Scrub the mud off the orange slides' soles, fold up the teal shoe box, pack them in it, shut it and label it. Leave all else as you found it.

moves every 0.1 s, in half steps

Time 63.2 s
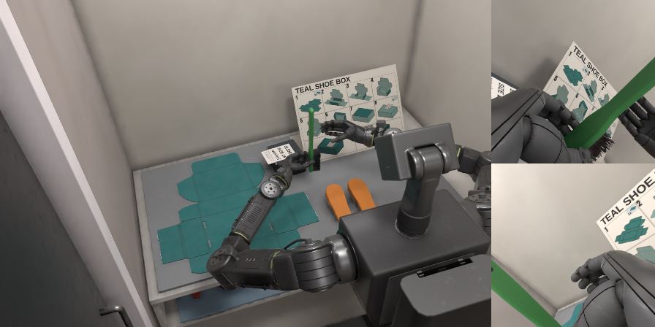C541 R549729543404499473473501596068t513499605i517580605m503579605r489580602l477581589e659733491 L533750537597501525525500403021t512474605i518441605m503441604r489442602l477443592e467753435

R458508484494494501500t500511500i500488500m500489500r500489500l500489502
R452506483494496501500t500505500i500495500m500495500r500496500
R456506484494496501500t500503500i500497500m500497500r500496500
R462500485m500499500
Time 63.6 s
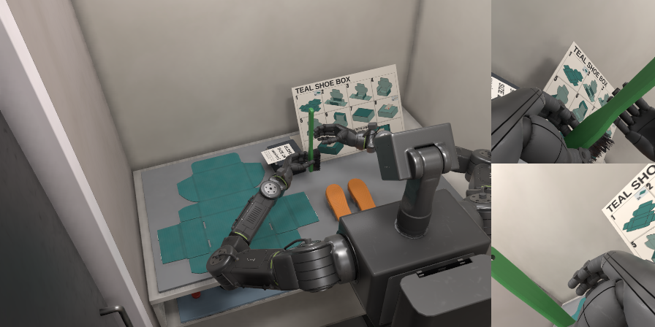C541 R541730541405497470470504595048t513508605i517569605m503569605r489571603l477570591e655733494 L533750537597500525525500403021t512474605i518441605m503441604r489442602l477443592e467753435

R470498489t501512499i500493500m500497500
R475498490t500502500i500499500m500499500
R479498492
R483498493m500501500
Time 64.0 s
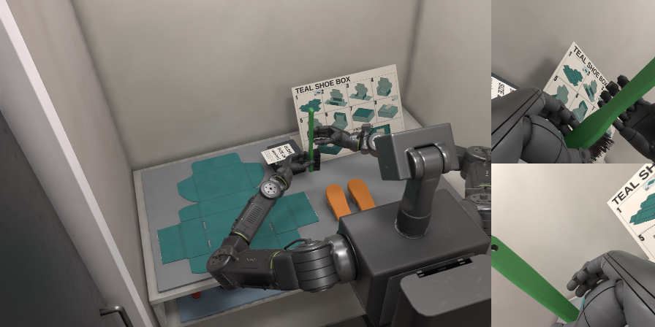C541 R537730540405497470470505595041t513513605i517567605m503567605r489569603l477570591e652731496 L533750537597500525525500403021t512474605i518441605m503441604r489442602l477443592e467753435

hold
R494498497
hold
hold
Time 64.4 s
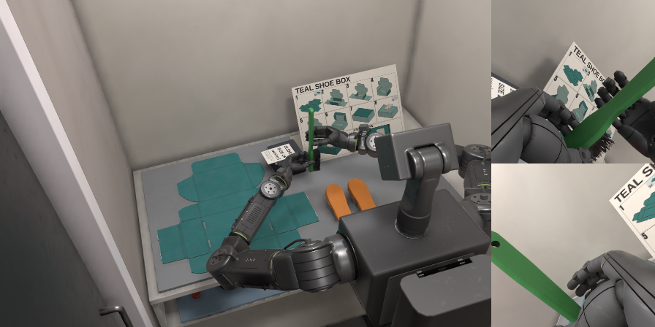C541 R535730539405497470470505595044t513511605i517567605m503568605r489569603l477570591e651730497 L533750537597500525525500403021t512474605i518441605m503441604r489442602l477443592e467753435

hold
hold
hold
R503498496
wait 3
Rt500503500i500497500m500497500r500497500l500496500
Rt500509500i500492500m500492500r500492500l500490500
Rt500512500i500488500m500488500r500488500l500487500
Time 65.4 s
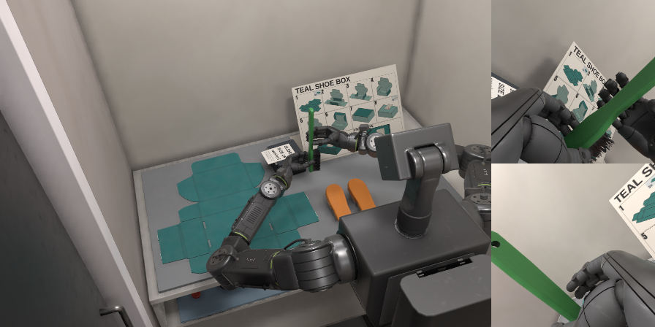C541 R535730539405497470470505595033t513516605i517562605m503562605r489563603l477563592e651730497 L533750537597500525525500403021t512474605i518441605m503441604r489442602l477443592e467753435

Rt500512500i500488500m500488500r500487500l500487500
Rt500504500i500496500m500497500r500493499l500495500
Rt501510497i500494498m500498499r500494499l501496500
Rt502522492i500488496m500495498r500495500l501497500
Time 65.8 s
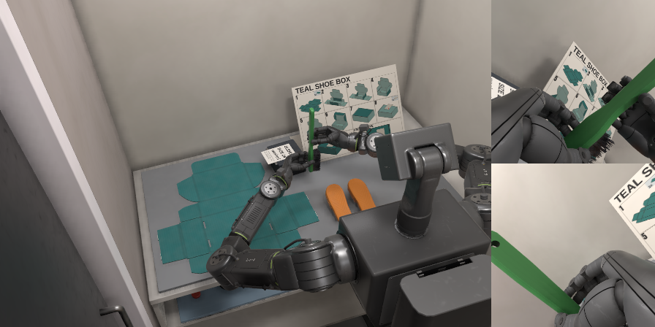C541 R535730539405497470470505595017t513525604i517554605m503555605r489554602l477554592e651730497 L533750537597500525525500403021t512474605i518441605m503441604r489442602l477443592e467753435

Rt504533484i500482493m501490496r501495499
Rt504532484i499481493r501493498l500498500
Rm501491497r501492497
Rl500499500
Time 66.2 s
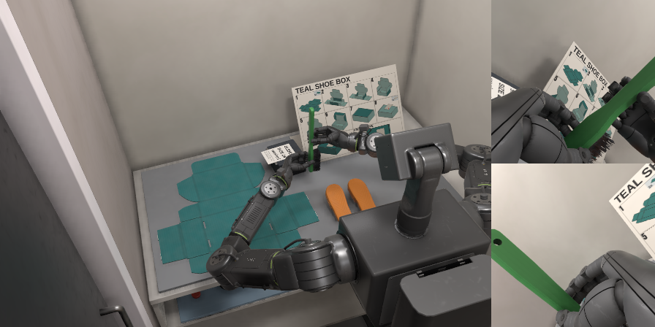C541 R535730539405497470470505595014t513527604i516553605m504554605r490553603l477551592e651730497 L533750537597501525525500403021t513474605i517441605m503441604r490442602l477443592e467753435

Rt503530485m500491497
Rt503528487i500483493m500492497r500493497
Rt503526488i501484494r500494498
Rt502524490i501485495m500493498
Rt502522491i500487495m500494498r501495498 Lt501483494i500511497m500502499r500503499
Rt502521492i499487496 Lt501500500i500500501m500501500r500501500
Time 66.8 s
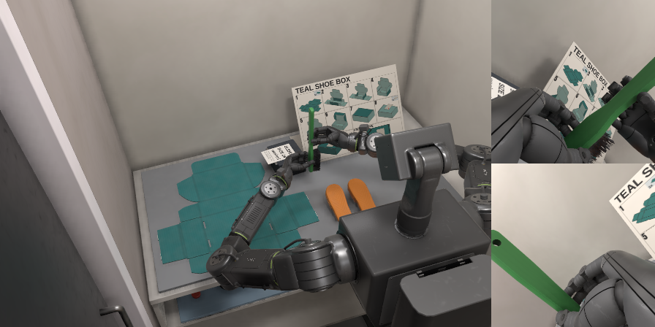C541 R535730539405497470470505595014t513527604i518553605m503554605r489553603l477550592e651730497 L533750537597501525525500403021t513474605i518441605m503441604r489442602l477443592e467753435

Rt502520493i499488496 Lt500501500i500499500m500499500r500499500l500499500
Rt502519493m500495498 Lt500501500i500498500m500498500r500498500l500498500
Rr500496499 Lt500501499i500498499m500496500r500497500l500497500
Rt501519493i500489496 Lt500501499i500497499m500496500r500497500l500496500
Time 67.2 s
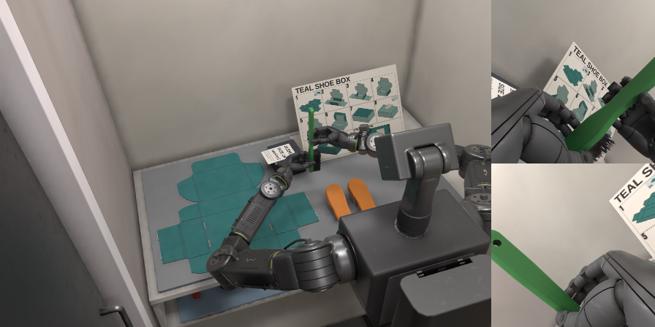C541 R535730539405497470470505595015t513526604i517553605m503554605r489553602l477550592e651730497 L533750537597500525525500403027t513478605i518438605m503439604r489440602l477441592e467753435

Ri500488496 Lt500511499i500492500m500491501r500492500l500490500
Rt502520492r501495498 Lt500519499i500487500m500486501r500488500l500486500
Lt500515500i500491501m500489501l501490500
Lt500507500i500497500m500495500r500495500
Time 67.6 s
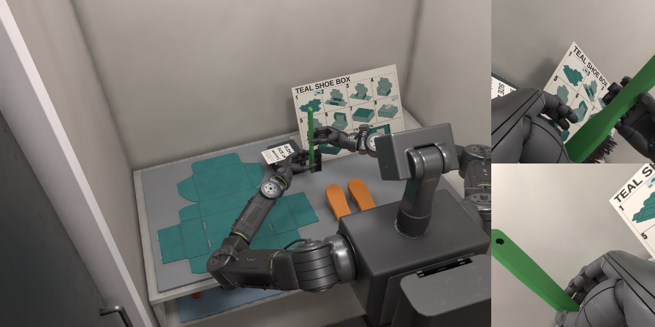C541 R535730539405497470470505595014t514526604i518553605m503553605r490552602l477550592e651730497 L533750537597500525525500403055t513493604i518427605m503426605r489429602l477427592e467753435

Rt501522491i499487495m501494498 Li500501500m500501500l500499499
Ri499486495r500497499 Lt500499500m500503500
Rt500522491
hold
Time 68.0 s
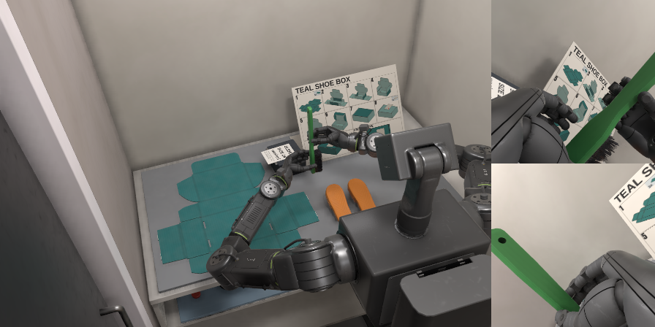C541 R535730539405497470470505595014t514527604i517553605m504553605r489552602l477550592e651730497 L533750537597500525525500403054t513494604i518428605m503428605r489427602l477426591e467753435

L495498495
L483498493
L467498490e493502484
L452498485
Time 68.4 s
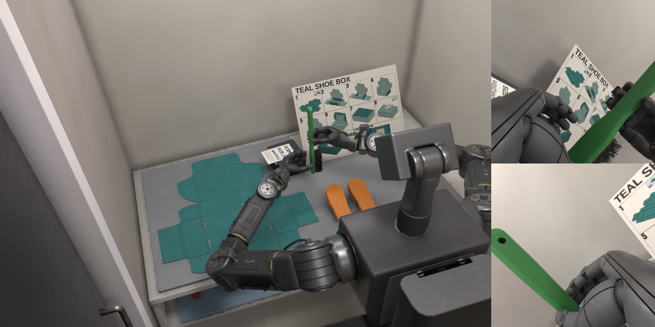C541 R535730539405497470470505595014t514527604i517553605m504553605r489552602l477550592e651730497 L530750536597501525525500403054t513494604i518428605m503428605r489427602l477426591e466753434

R502498498 L446500482
R506498499503502496500 L448498483
R514498502503500492500t499521492 L462498487500500498500
R521500506504500487500 L477498492
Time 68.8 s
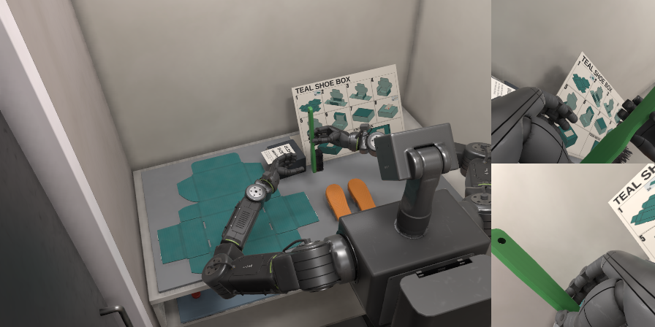C541 R536730540405500470470505595014t513526604i517553605m504553605r489552602l477550592e652729497 L522750534597500525525500403054t513494604i518428605m503428605r489427602l477426591e464753429

R531502508506500479500
R539504511509500473500
R546506514511500470500
R554510516512500466500
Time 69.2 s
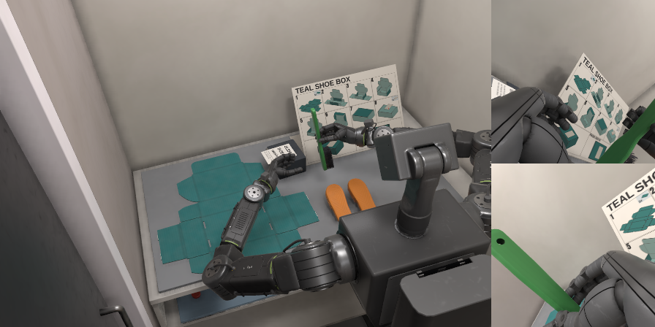C541 R543732542406515470471504596014t513526604i517553605m504553605r489552602l477550592e656718497 L521750534597500525525500403054t513494604i518428605m503428605r489427602l477426591e464754428

R558510516513500462500
R562510519513502460500
R564512519514502458500t500520492i501487495e512402488
R566514520514502456500
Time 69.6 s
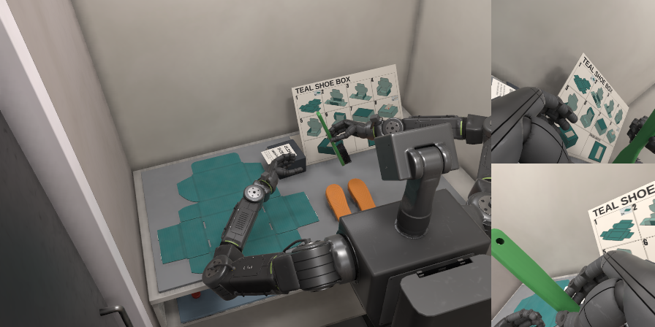C541 R553735545411538473472503596014t513526604i518553605m504553605r489553602l477550592e660704496 L521750534597500525525500403054t513494604i518428605m503428605r489427602l477426591e464754428

R568516520514500456500 L500498498
R568516520514500456500
R563516521514500458500t500522491i499488496m500494497
R557516520513500460500
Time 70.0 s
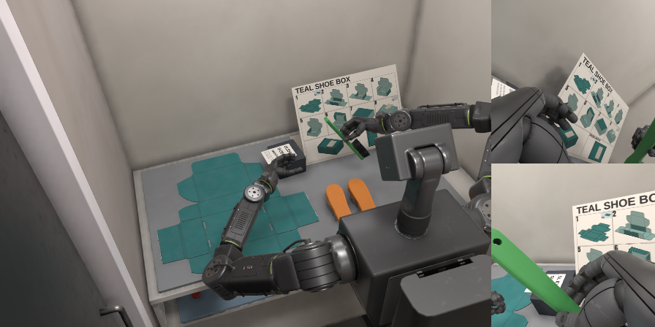C541 R564739549423560477473503596014t513526604i518553605m504553605r489553602l477550592e661691493 L521750534597500525525500403054t513494604i518428605m503428605r489427602l477426591e464754428

R553518520513500462500
R551520519513500462500e489462494
R551524521513502462500e490474496
R553530522511502461500
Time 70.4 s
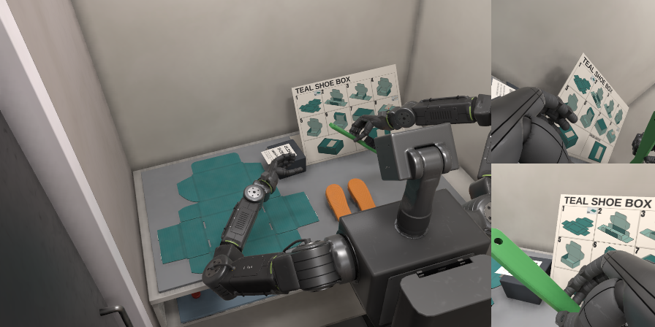C541 R573743553438576482474501597014t513526604i518553605m504553605r489553602l477550592e659684491 L521750534597500525525500403054t513494604i518428605m503428605r489427602l477426591e464754428

R552536525511502461500e493500503
R552538527513500462500e495510507
R551542531513500462500e496520510
R553544532513500462500e498526512
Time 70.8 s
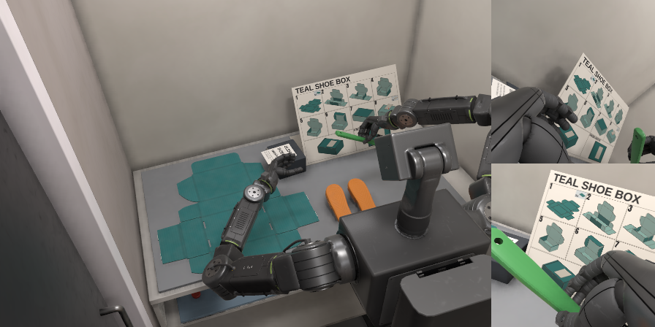C541 R583751558456589488474501597014t513526604i518553605m504553605r489553602l477550592e659685492 L521750534597500526526500403054t513494604i518428605m503428605r489427602l477426591e464754428

R555548534513500462500t501523491i499487495r501495498e498534514
R553550534513502462500e498540514
R551550535513502464500e495544515
R546550537512502468500e493548515
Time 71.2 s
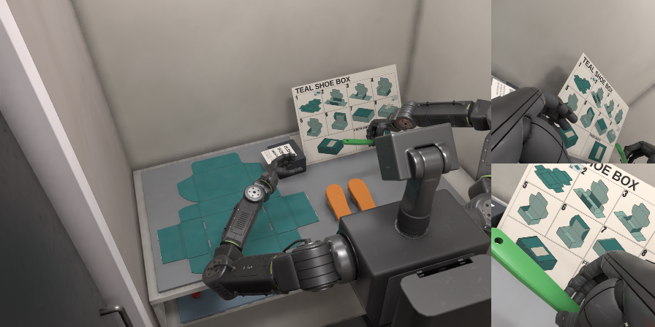C541 R592759565476597494475499597014t513526604i518553605m504553604r490552602l477550592e659691494 L521750534597500526526500403054t513494604i518428605m503428605r489427602l477426591e464754428

R542550536511500472500e491550517
R537550533509500473500e489548514
R529550530508500477500
R523548529507500481500
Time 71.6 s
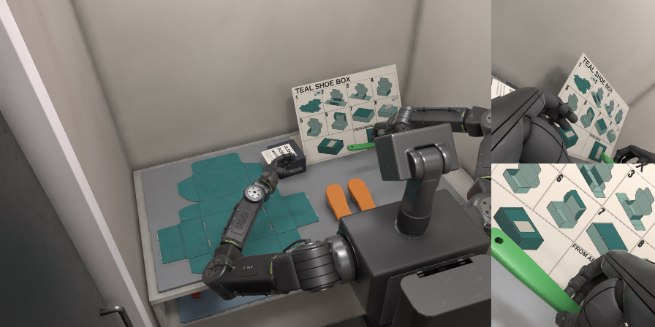C541 R598768571490599499475498597014t513526604i518553605m504553604r490552602l477550592e658698496 L521750534597500526526500403054t513494604i518428605m503428605r489427602l477426591e464754428

R517548527506500487500
R516546527504500491500
R512546526503500492500
R509546528503502494500
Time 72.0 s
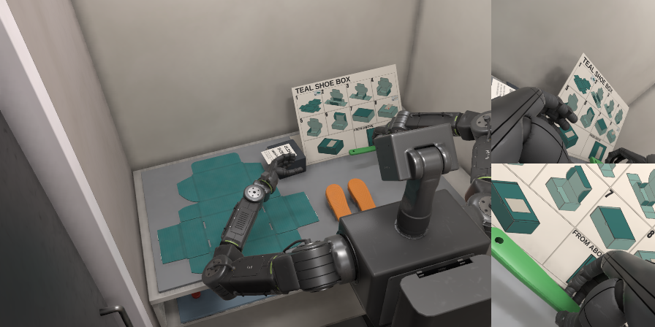C541 R601776576496600501474498597014t513526604i518553605m504553604r490552602l477550592e654703498 L521750534597500526526500403054t513494604i518428605m503428605r489427602l477426591e464754428

R507546528503502494500
R506546525
R504540523503500496500
R503532519503500496500
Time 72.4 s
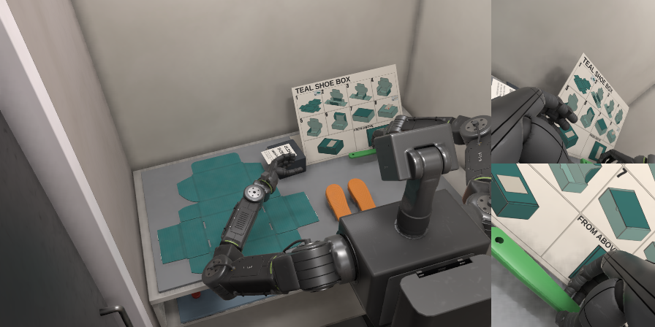C541 R602784581498600502475498597014t513526604i518553605m504553604r490552602l477550592e649708501 L521750534597500526526500403054t513494604i518428605m503428605r489427602l477426591e464754428

R502520513
hold
hold
hold
R500498498
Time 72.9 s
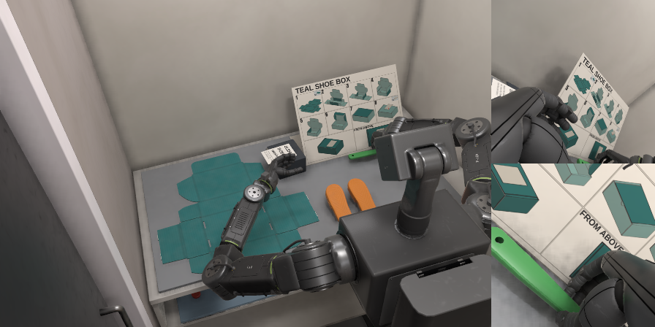C541 R602786582499600502475497597014t513526604i518553605m504553604r490552602l477550592e647711501 L521750534597500526526500403054t513494604i518428605m503428605r489427602l477426591e464754428

hold
Rt502523491i499486495r500497499
R500500498
R500502498
R500508500
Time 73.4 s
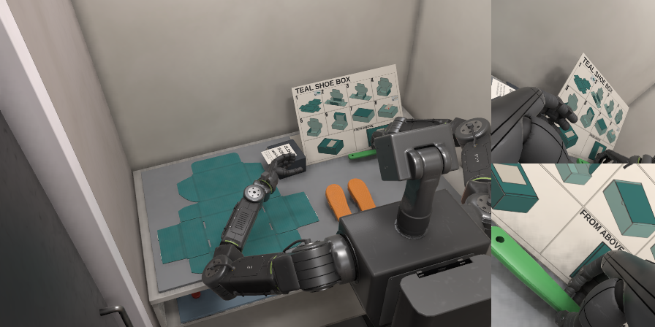C541 R602786583499600502475497597014t513526604i518553605m504553604r490552602l477550592e647711501 L521750534597500526526500403054t513494604i518428605m503428605r489427602l477426591e464754428

R500512502
R500516502
R500516502
R500514500
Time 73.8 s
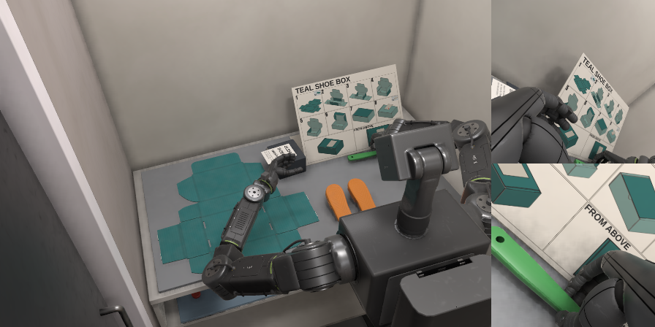C541 R602789583499600502475498597014t513526604i518553605m504553604r490552602l477550592e645713502 L521750534597500526526500403054t513494604i518428605m503428605r489427602l477426591e464754428

R500510498
hold
hold
hold
Rt501517494i499489497m500495498
